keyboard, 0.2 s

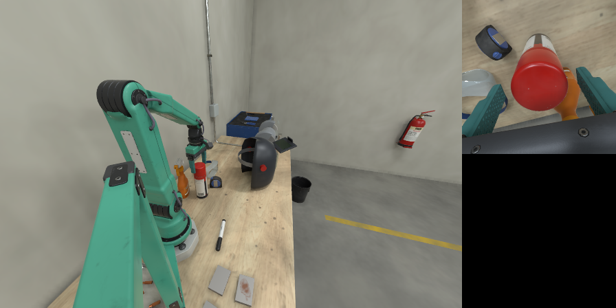R -160 419 648, 0 100 0, -39 0 -92, 88. Camera 614, 0 48 88, 100 0 0

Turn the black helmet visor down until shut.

> r20
